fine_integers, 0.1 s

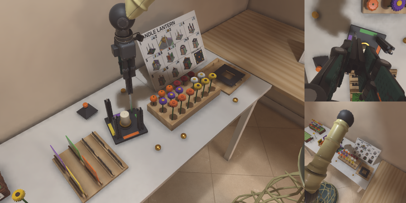R 818 22 270, 0 0 -100, -90 43 0, 21. Base. Camera 273 532 878, 44 -53 -73, -77 -63 0
81794,2153,26973,16806,-26533,14,2127,0,0,0

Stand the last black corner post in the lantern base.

81803,2138,26379,16809,-26533,20,43,-5,1,0
